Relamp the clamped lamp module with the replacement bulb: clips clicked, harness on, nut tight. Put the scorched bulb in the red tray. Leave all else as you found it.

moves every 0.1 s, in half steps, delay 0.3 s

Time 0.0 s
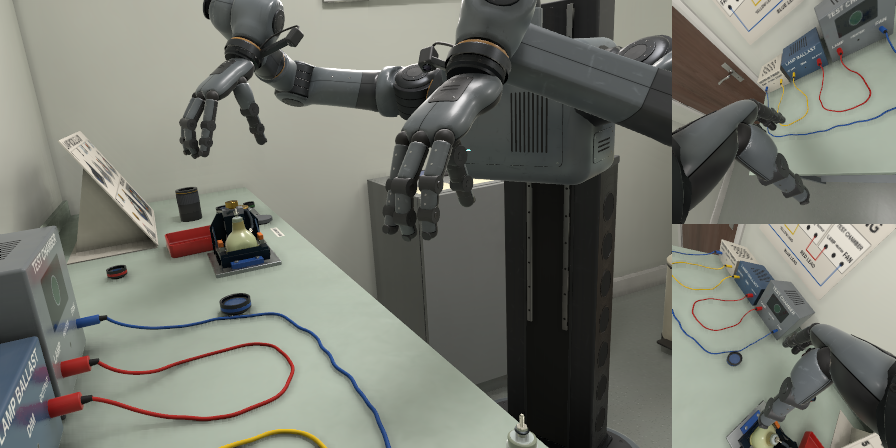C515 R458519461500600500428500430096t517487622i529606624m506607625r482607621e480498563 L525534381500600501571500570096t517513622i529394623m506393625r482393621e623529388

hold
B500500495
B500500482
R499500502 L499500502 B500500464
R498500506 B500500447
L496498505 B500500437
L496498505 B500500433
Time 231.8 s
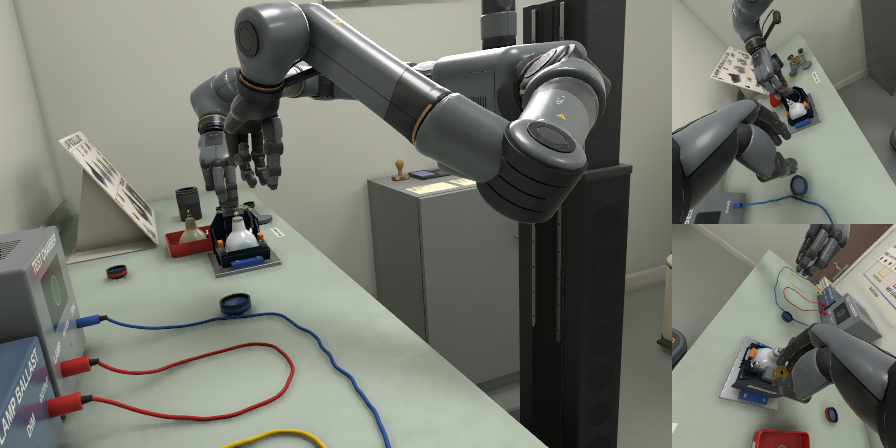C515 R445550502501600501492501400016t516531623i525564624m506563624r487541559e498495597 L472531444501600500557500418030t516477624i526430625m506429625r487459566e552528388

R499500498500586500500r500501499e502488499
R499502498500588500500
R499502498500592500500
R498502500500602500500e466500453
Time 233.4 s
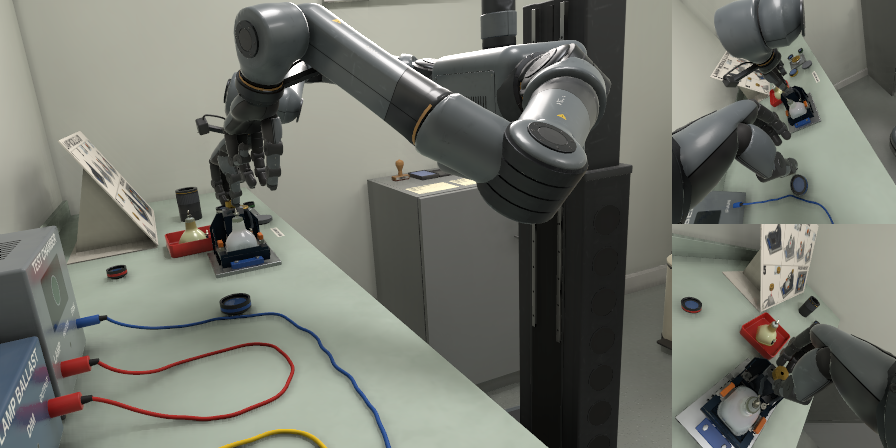C515 R445550501500600499444500583020t515528623i525565624m506564623r486542556e487486566 L472531444501600500557500418030t516477624i526430625m506429625r487459566e553528388

Ri500503500r500498506
Ri500502500m500502501r500499506
Rr500499505
Rm500501500r500500504
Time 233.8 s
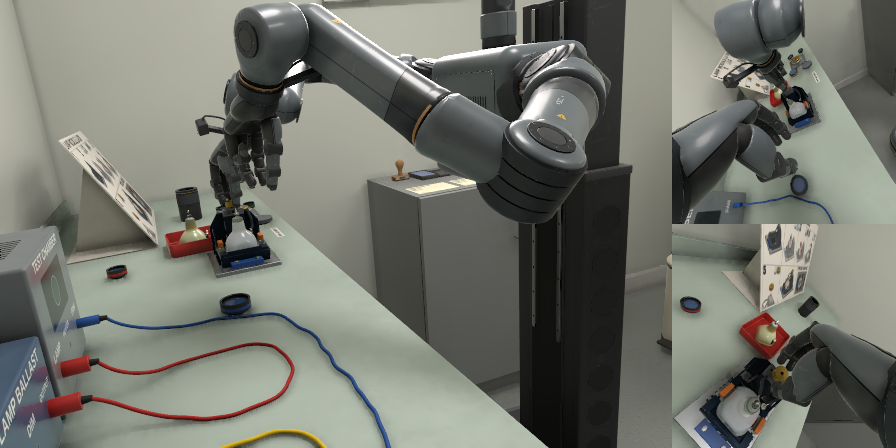C515 R445550501500600500444500583028t516524623i526569624m506568624r487541558e487486566 L472532444501600500557500418030t516477624i526430625m506429625r487459566e553528388

hold
hold
R500500500500452500500
R500500502500402500500
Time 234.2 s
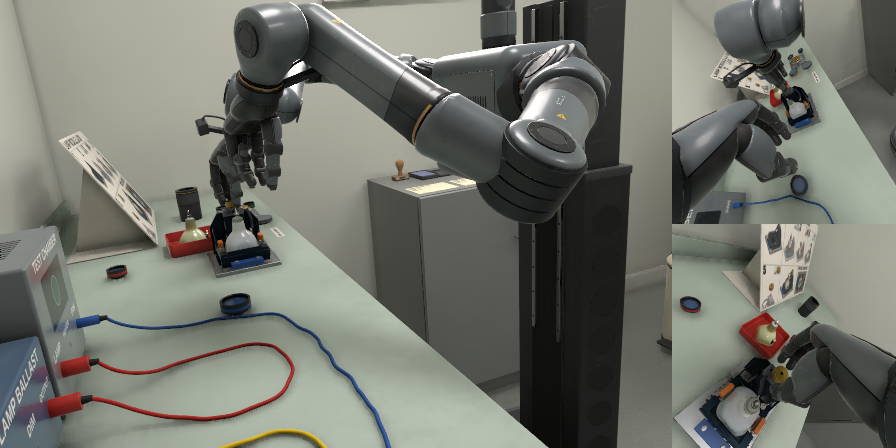C515 R445550501500600500444500583032t517522623i526571624m506570624r487540565e487486566 L472532444501600500557500418030t516477624i526430625m506429625r487459566e553528388

R501500504498384500500e534496600
R501500504498382500500
R502498500500382500500
R502498499498384500500e547504579
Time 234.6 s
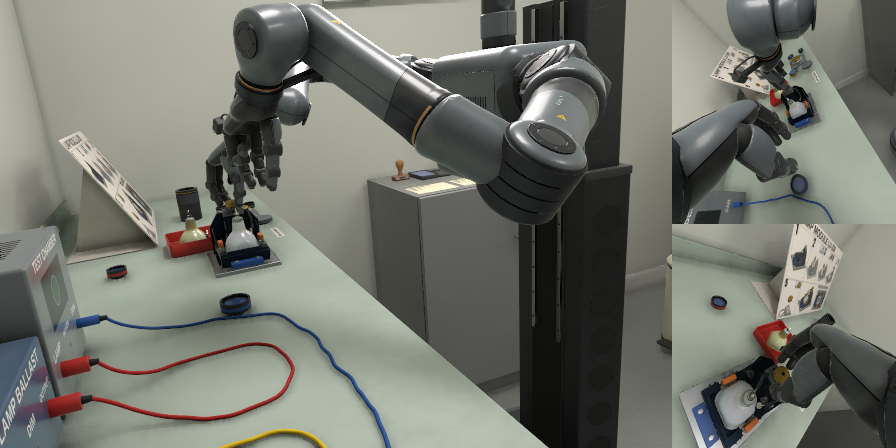C515 R445550501501600500413501548032t517522623i526571624m506571624r487540566e491485580 L472532443501600500557500418030t516477624i526430625m506429625r487459566e553528388

R500498500498392500500
R500498502498402501500
R500498502498410501500
R498498501498416500500
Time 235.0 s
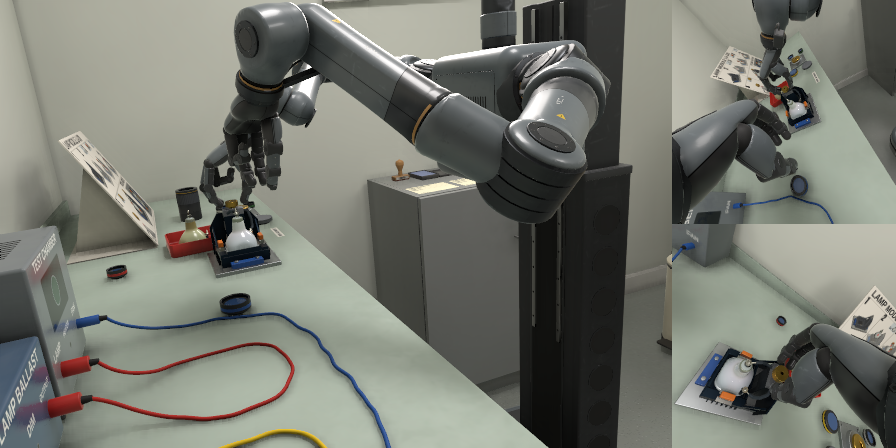C515 R445550502502600501407502465032t517522623i526571624m506571624r487540566e500486596 L472532444501600500557500418030t516477624i526430625m506429625r487459566e552528388

R498500500498420500500
R499500498498420500500e480524487
R499498498500416498500e468556480
R500498500500410498500i500499500m500499500e459566466
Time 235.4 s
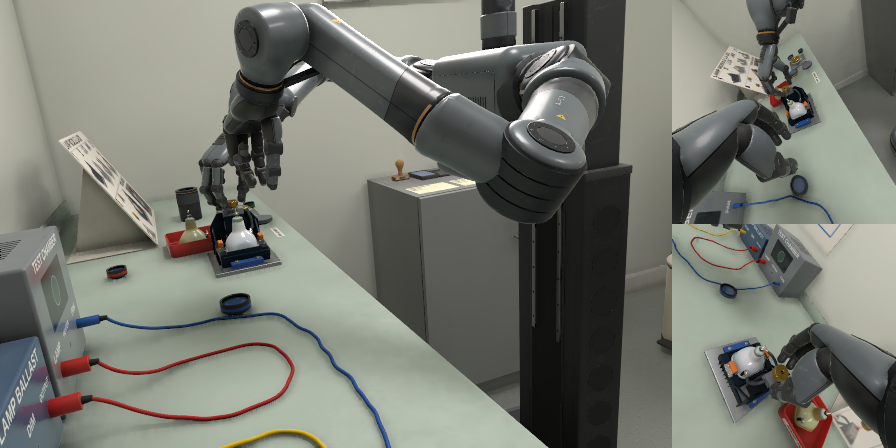C515 R445550502500600501449501414032t517522623i526571624m506571624r487540566e501487598 L472531444501600500557500418030t516477624i526430625m506429625r487459566e552528388

R500502500499398498500t500506500i499494500m500493500
R500500500500388498500t500511500i499489500m500489500
R500500498500384498500i499490500m500493500
R502500499500386498500t500503500i500501500m500495500e459516394
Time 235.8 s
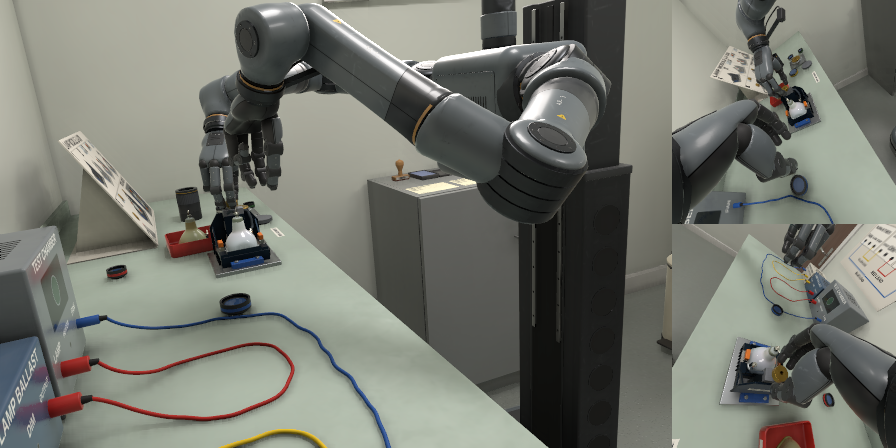C515 R444550502500600501512501401032t517522623i526571624m506570624r487540566e493498591 L472532444501600500557500418030t516477624i526430625m506429625r487459566e553528388

R502500500502424499500t500503499i500497499m500498499
Rt501513496i499493497m500495497r500500497
R501500502502534500500t502522492i499488496m500492495
R501500502502586500500t502517494i499491497m500494497r500500497
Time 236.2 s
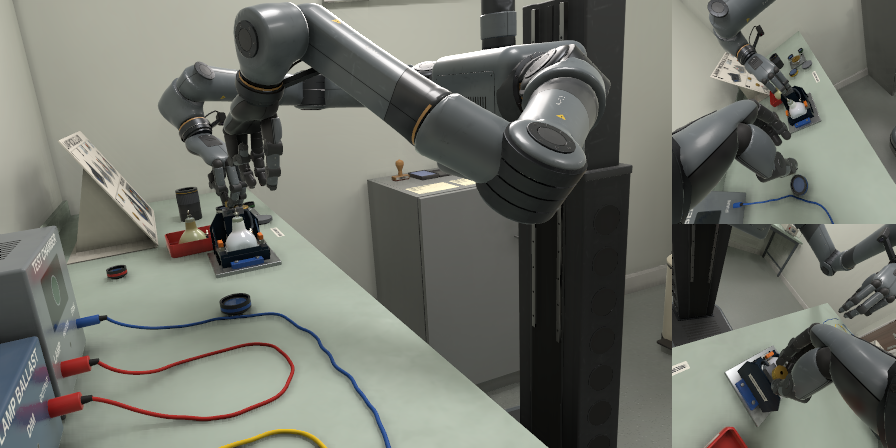C515 R444550501500600499581500442019t517528624i525565625m506562625r487540566e485503572 L472532444501600500557500418030t516477624i526430625m506429625r487459566e553528388

R501498502500612500500t502515495i499492498m500495498r500500497e540478600
R501498502500616500500t503517495i499491498m500494498r500500497
R502498500498608500500t503519494i499489497m500492497
R502498500498598501500t503520494r500500497e544456556
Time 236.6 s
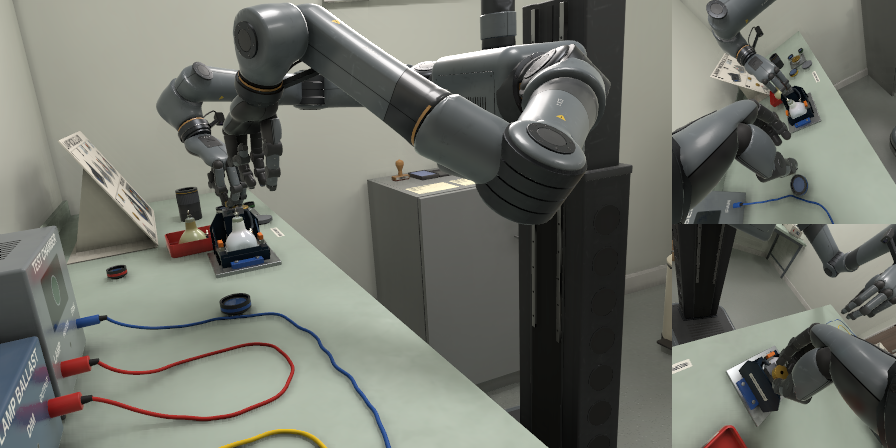C515 R444550502500600501555501417016t516530623i525564624m506561623r487540563e490501585 L472532444501600500557500418030t516477624i526430625m506429625r487459566e552528388

R500500500500590502500t504520493
R500500500500584500500r500501497
R500500500498582500500
R500500500498582501500e509488506
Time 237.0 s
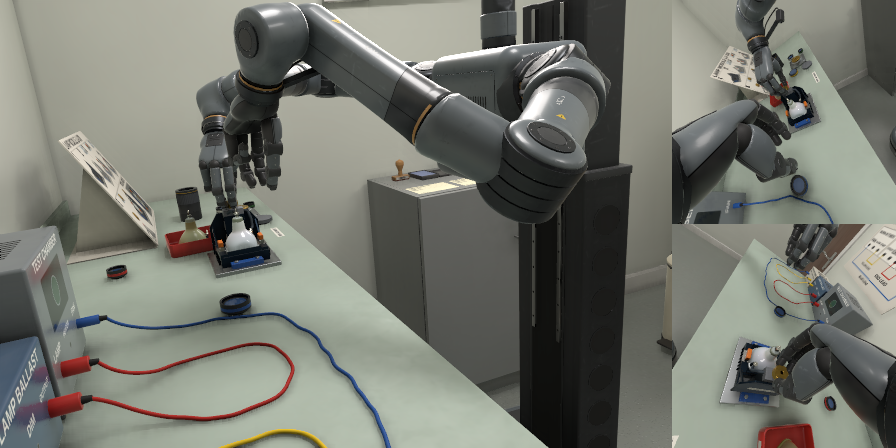C515 R444550502500600501481501402016t516530623i525564625m506561624r487540560e499493598 L472532444501600500557500418030t516477624i526430625m506429625r487459566e552528388

R500500498500586502500r500501499
R500500498502588500500
R500500498500598500500e472498463
R500500498500610500500
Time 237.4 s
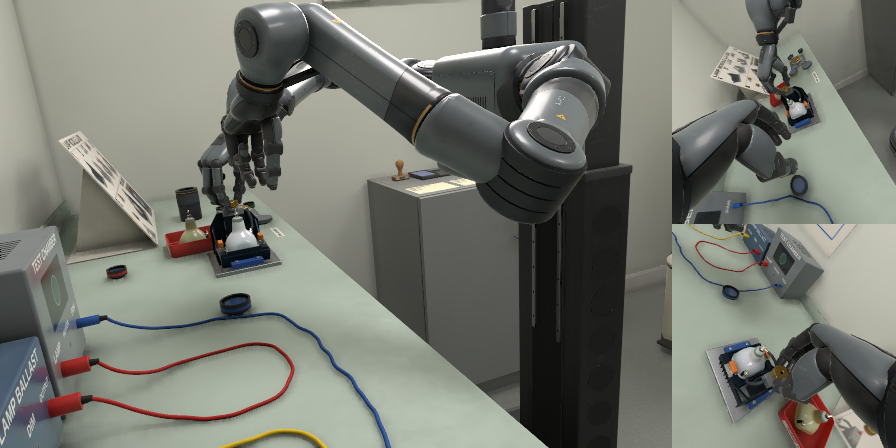C515 R445550502501600500427501432016t517530623i525564625m506561624r487541557e501490599 L472531444501600500557500418030t516477624i526430625m506429625r487459566e552528388

R499500498502616500500e452496417
R499500498502618500500
R499500498502618500500e458500398
R499500498502618499500t503519494m500493498r500501500e471482397
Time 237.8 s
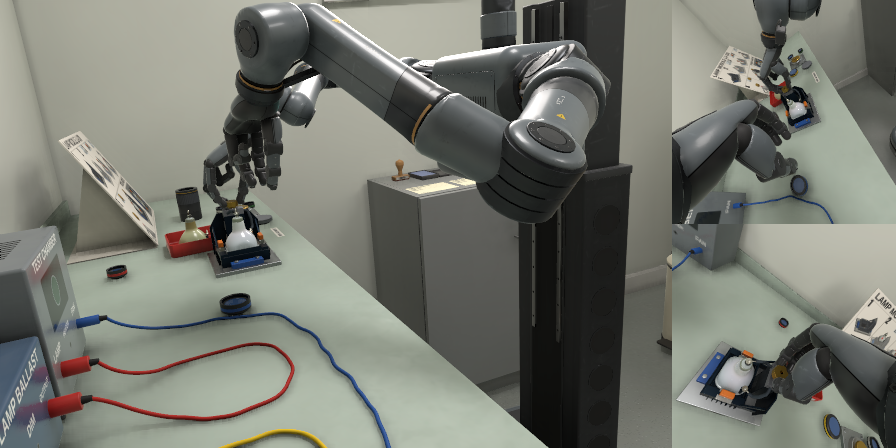C515 R445550502501600499400501503016t517530623i525564625m506561624r487542557e493490587 L472531444501600500557500418030t516477624i526430625m506429625r487459566e552528388

R498500500502586499500t502510498i500495499m500497499e487470417
R498498500502540500500t501500500i500501500m500500499r500499500
Rt501499500m500501500r500499500
Rt501499500i500502500m500501500
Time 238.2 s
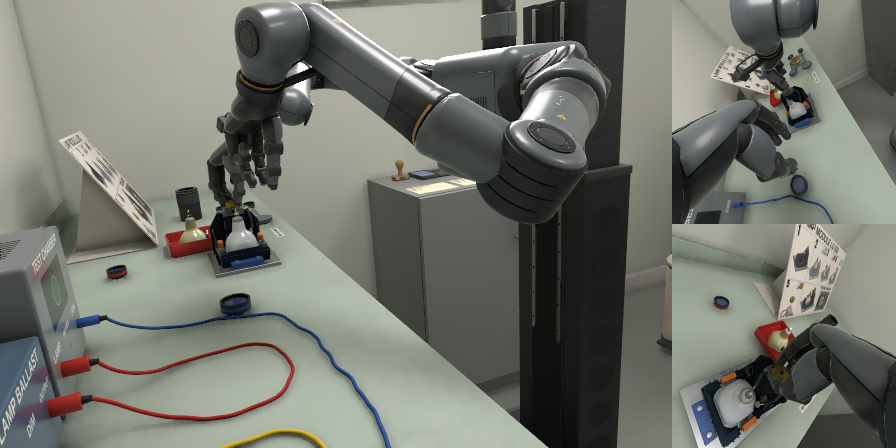C515 R445550501500600499436501577016t516530623i525563625m506561624r486543557e487487568 L472531444501600500557500418030t516477624i526430625m506429625r487459566e552528388

R500500500t501499500i500502500m500502500
Rt501498500i500504500m500503500
Rt501495500i501505500m500508500r500499504
Rr500499505
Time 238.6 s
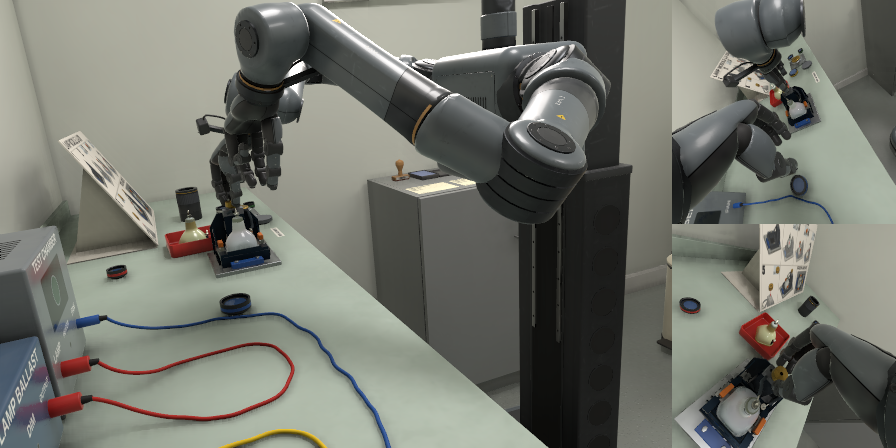C515 R445550501499600499444501583021t516527623i525565625m506563624r487542557e487486566 L472531444501600500557500418030t516477624i526430625m506429625r487459566e552528388

Rt500497500r500500507
Ri500501500m500502501r500500506
R500500500500470498500
R500500500500422500500r500499503e516492561
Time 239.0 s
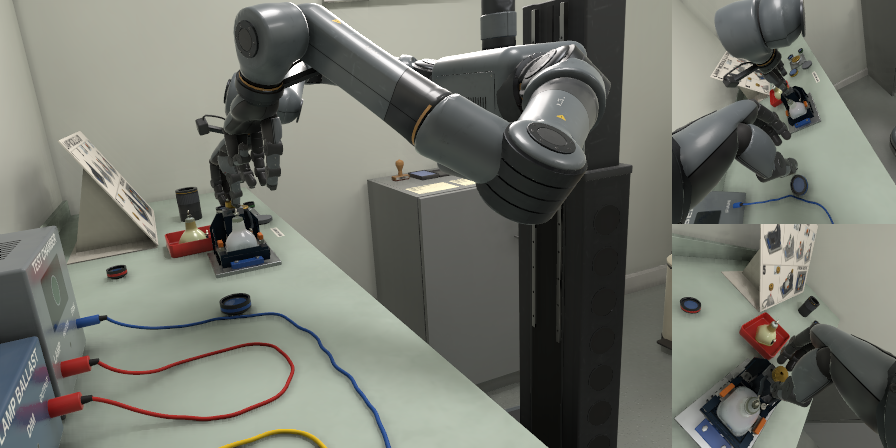C515 R445550501499600499444501583031t517523623i526570625m506570624r487541561e487486566 L472532444501600500557500418030t516477624i526430625m506429625r487459566e552528388

R500500502500392500500
R501500502500382500500
R501500502498382500500e545504597
R502500500498382500500
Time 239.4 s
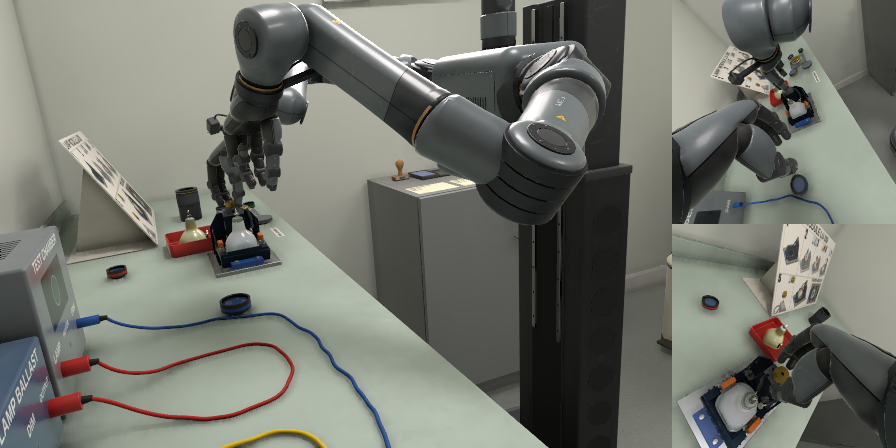C515 R445550501500600499417501556032t517522623i526571625m506571625r487540566e490486577 L472532443501600501557500418030t516477624i526430625m506429625r487459566e553528388

R500498498498388501500
R500498500498400501500
R500498502498408500500e523492526
R498498500498414500500
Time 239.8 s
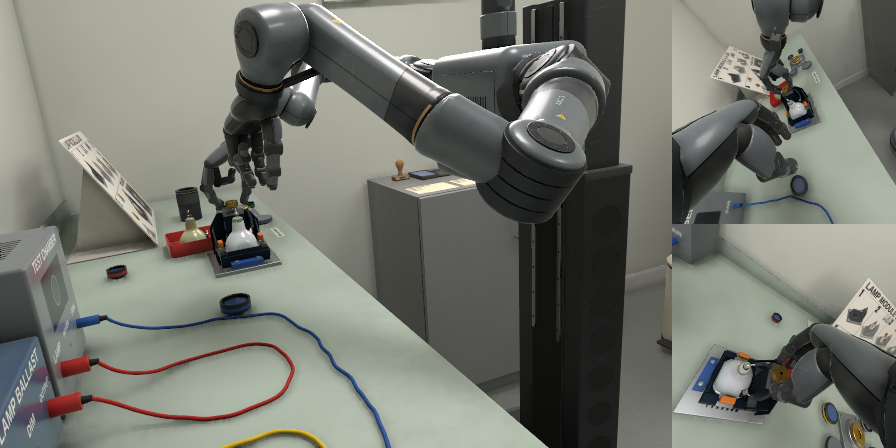C515 R445550502501600501404501472032t517522623i526571625m506571625r487540567e499487595 L472532444501600500557500418030t516477624i526430625m506429625r487459566e552528388

R498498500498420500500
R498500500500420500500e486518491
R499498498500416500500e475546486
R500498500499412498500e461568472
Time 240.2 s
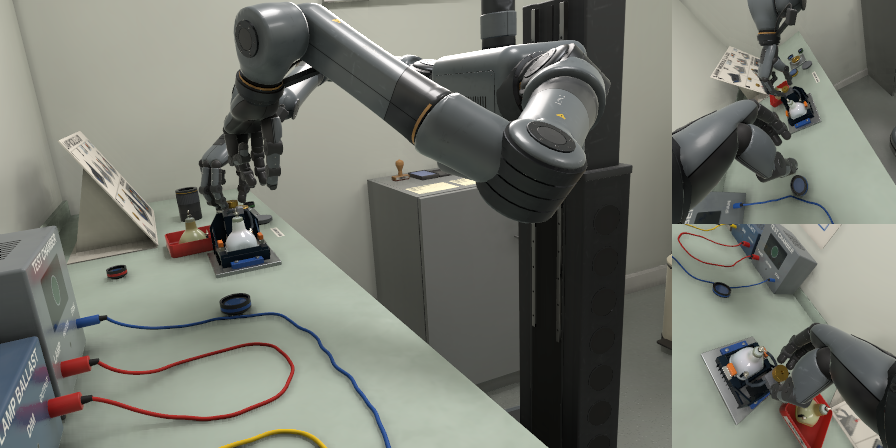C515 R445550502500600501444501417032t517522623i526571625m506571625r487540567e502486598 L472531444501600500557500418030t516477624i526430625m506429625r487459566e553528388

R500500500499404498500t500504501i500495500m500494500
R500500500500394498500t500510501i499489500m500489500
R502498499502384499500t500511500m500492500
R502500499502382499500t501505499i500498499m500498499r500500499
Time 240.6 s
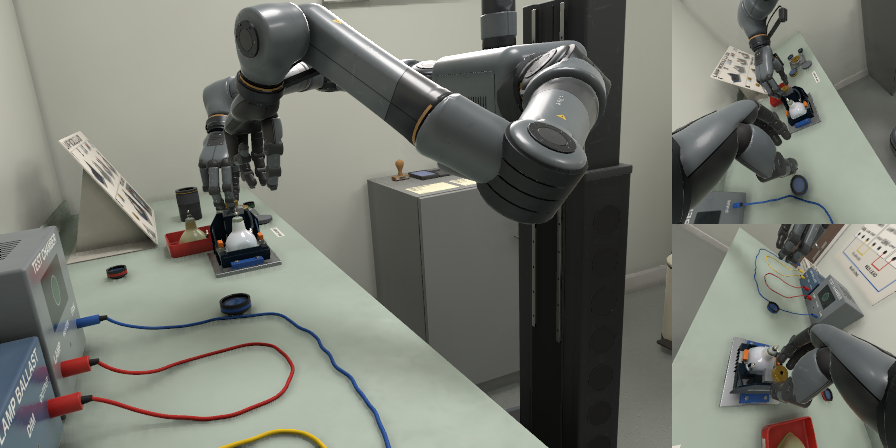C515 R444550502500600501505501400032t517522623i526571625m506571625r487540567e494498593 L472532444501600500557500418030t516477624i526430625m506429625r487459566e553528388

R500500500500404498500t501510496i500496497m500497497r500500497e467512406
R500500500500450498500t502518493i499492496m500493496
R502498500502506500500t501520493i499490497m500492496r500500497
R504498501504566501500t501520493i499488497m500492497r500500497
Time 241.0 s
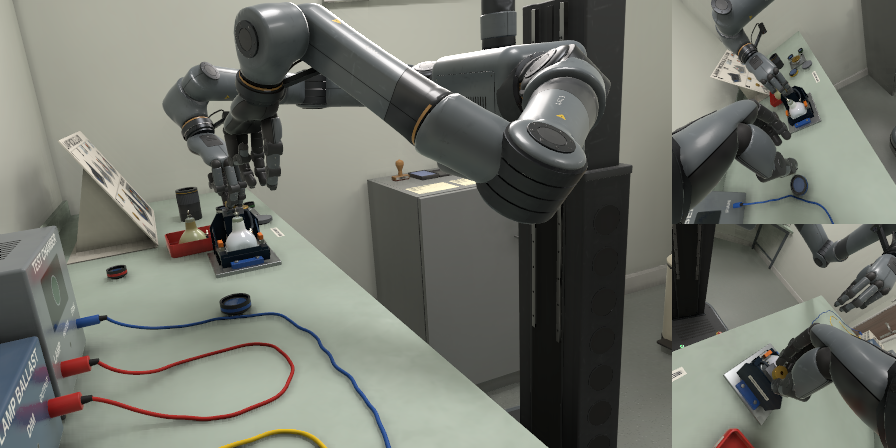C515 R444550502499600500577500436019t517528624i525565625m506563625r487540566e485503573 L472532444501600500557500418030t516477624i526430625m506429625r487459566e553528388

R502498500502606500500m500492497r500500497e535480595
R502498500500618500500r500500497
R502498500498614500500t503520493r500500497
R500498500498602500500e547458564
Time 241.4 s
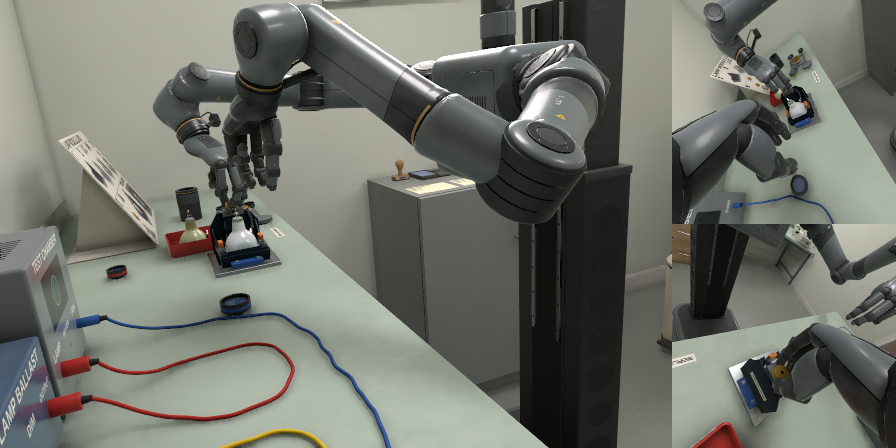C515 R444550502500600501563501422016t516530623i525564624m506562623r487540562e489501583 L472532444501600500557500418030t516477624i526430625m506429625r487459566e552528388

R500498500500594500500r500501498
R500498500500590502500
R500498500500584502500
R500498498498582500500r500501498e511486507
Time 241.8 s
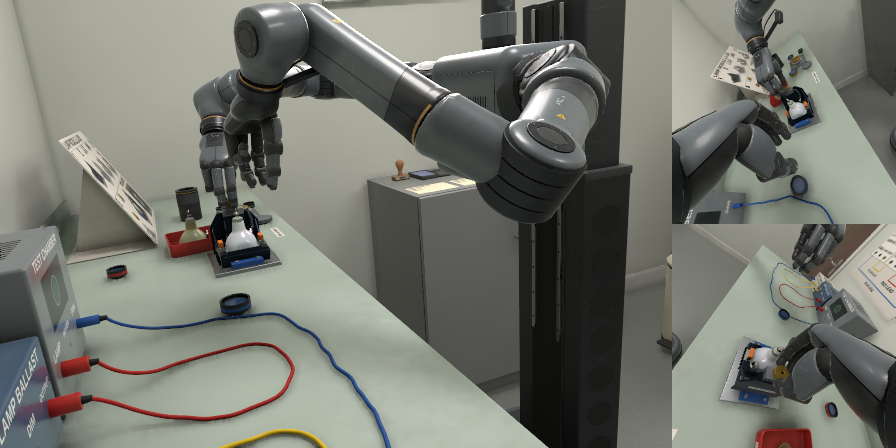C515 R445550502501600501487501401016t516531623i525564624m506562623r487540559e498494597 L472531444501600500557500418030t516477624i526430625m506429625r487459566e553528388

R500498498498584500500
R500498498500588502500e488494483
R499500498502596500500
R498500500500606500500
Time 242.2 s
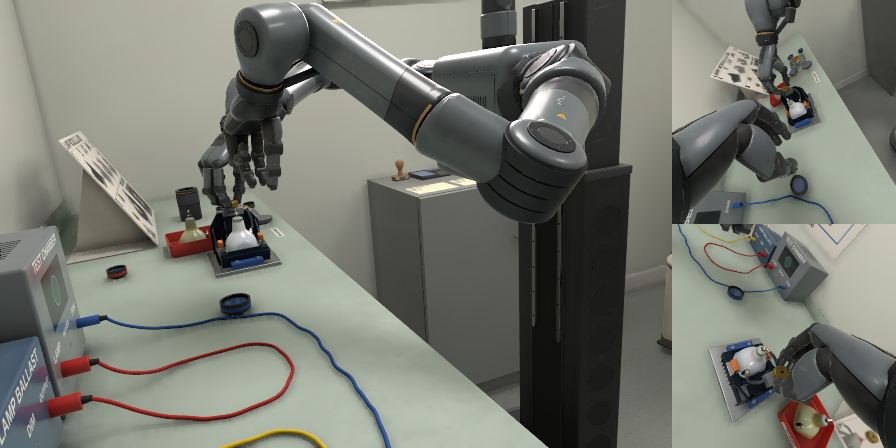C515 R445550502501600500430501428016t516531623i525564624m506562623r487542557e501491600 L472532444501600500557500418030t516477624i526430625m506429625r487459566e552528388

R498498500500616500500e454500425
R498498500502618500500
R498500500502618500500e456498397
R498500500502620499500t505521493r500501500e465490393
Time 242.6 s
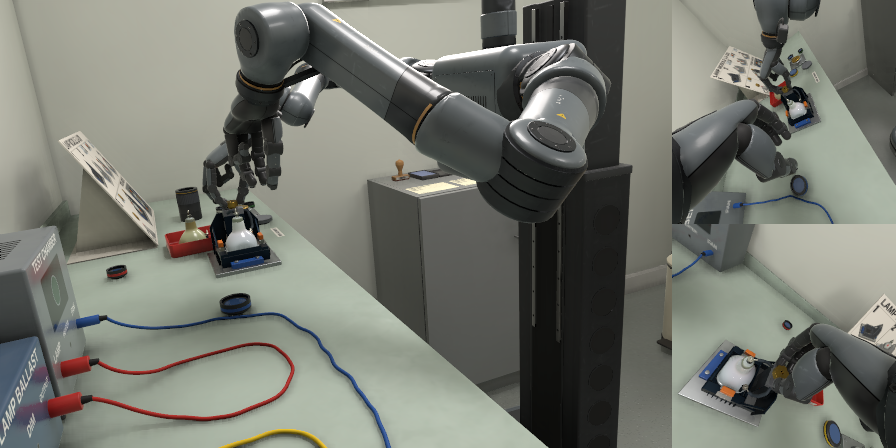C515 R445550502501600499400501495016t516530623i525564624m506562623r487542556e494491589 L472531444501600500557500418030t516477624i526430625m506429625r487459566e553528388

R500498500502602499500t503513496i500494498m500495498e481470405
R500498500504554499500t501502500i500499500m500499500r500499500e497466444
R498498501502516499500t500499500i500501500m500501500r500499500
Rt500499500i500502500m500501500
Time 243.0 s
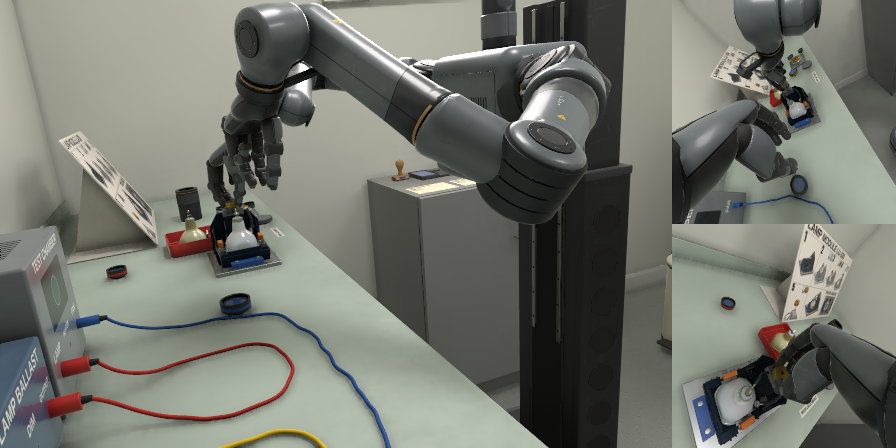C515 R445550501500600498432501574016t516530623i525563624m506562623r486542556e487488569 L472531444501600500557500418030t516477624i526430625m506429625r487459566e552528388

Rt500499500i500502500m500502500
Rt500499500i500503500m500503500
Rt501496500i500505500m500506500r500499503
R502500500t502495500m500506501r500499505
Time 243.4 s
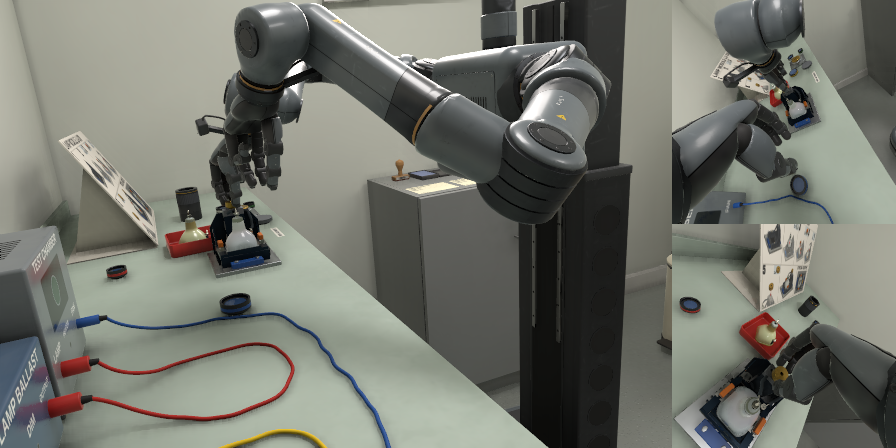C515 R445550501500600499444501583020t515527623i525565624m506563624r487542556e487486566 L472531444501600500557500418030t516477624i526430625m506429625r487459566e552528388

Rt502496500r500499508
Rt501499500
Ri500501500m500501500r500500505
Rm500501500
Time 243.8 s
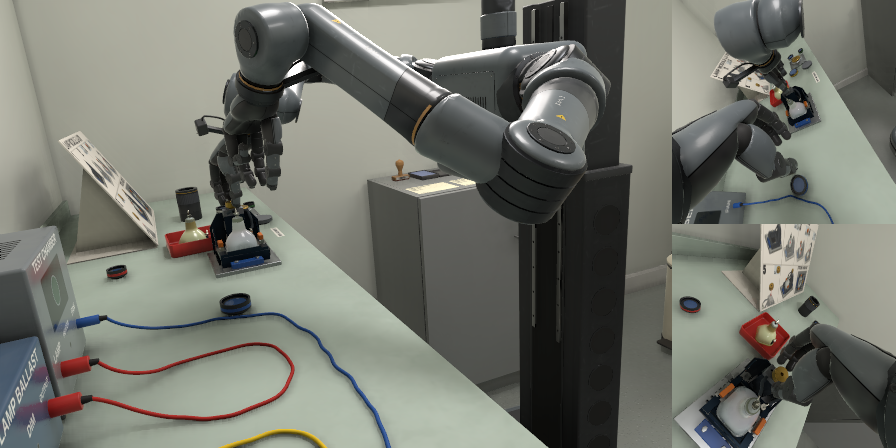C515 R445550501500600499444501583030t516523623i526570624m506569624r487541560e487486566 L472532444501600500557500418030t516477624i526430625m506429625r487459566e552528388

hold
Rr500500501
hold
R500500500500482500500
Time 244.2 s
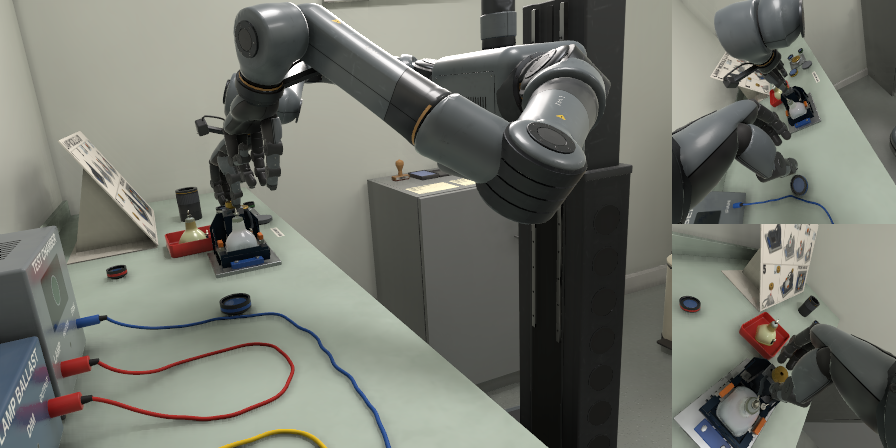C515 R445550501500600499444501583032t517523623i526571624m506571625r487540566e487486566 L472532444501600500557500418030t516477624i526430625m506429625r487459566e552528388

R500500500500436500500e513490548
R500500502500398500500
R501498502498386500500
R501500502498384500500e543502598
R500500500498380501500
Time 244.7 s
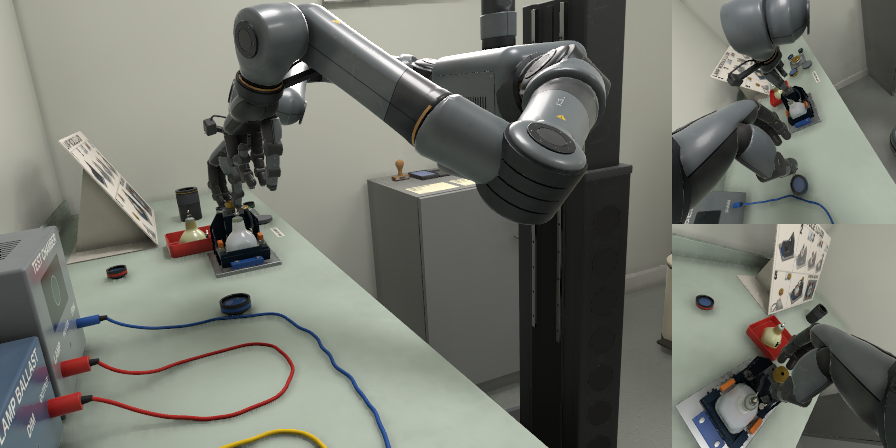C515 R445550501501600500421501561032t517523623i526571624m506571625r487540567e490484576 L472532443501600500557500418030t516477624i526430625m506429625r487459566e553528388

R500500498498386501500
R502500500498396500500
R500498500498404500500e526494531
R498498500498414500500
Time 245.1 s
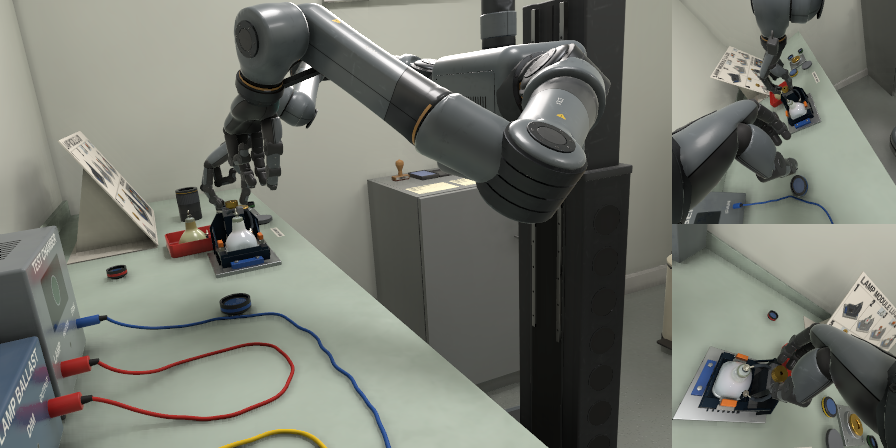C515 R445550502501600500403501478032t517523623i526571624m506571625r487540567e499486594 L472532444501600500557500418030t516477624i526430625m506429625r487459566e553528388

R498498501498420500500
R498498501498422500500
R498498500498420500500e478536489
R500500498500416500500e465568482
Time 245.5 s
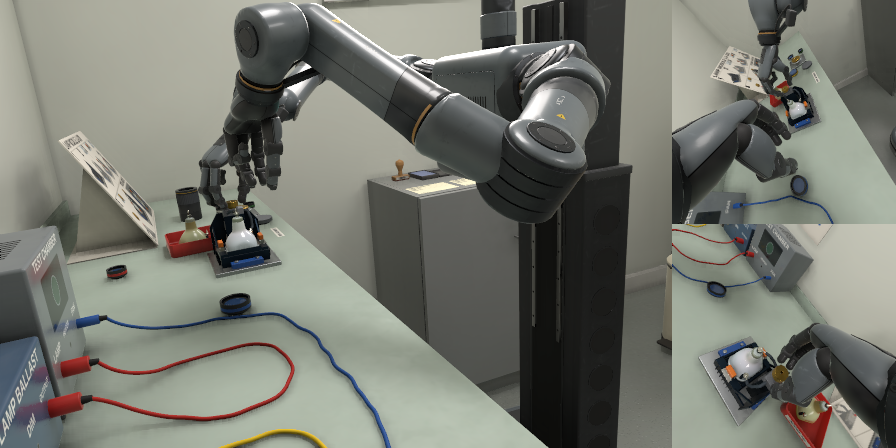C515 R445550502501600501439502420032t517523623i526571624m506571625r487540567e502485598 L472531444501600500557500418030t516477624i526430625m506429625r487459566e552528388

R500500498500408498500t500502500i500498500m500497500
R500500500500398498500t500508500i499492500m500492500
R500498498500388498500t500506500i499494500m500494500
R500500498500384498500t501507499i500497500m500497499r500500499
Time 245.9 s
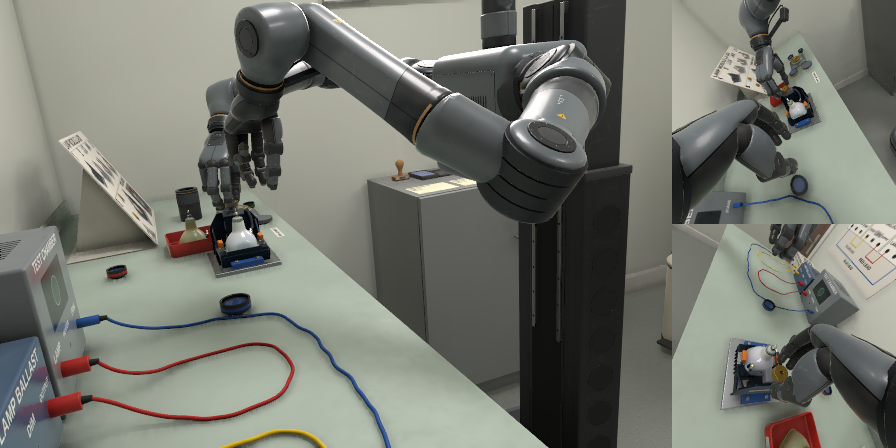C515 R445550502500600501497501400032t517523623i526571624m506571625r487540567e495496594 L472531444501600500557500418030t516477624i526430625m506429625r487459566e553528388

R500500500500390498500t501514496i500494498m500495497r500500497
R502500500500430498500t502522492i499490496m500491495e479506431
R502500499502482500500t502522492i499489496m500490496r500500497
R502498499504546501500t501522492i499489497r500500497
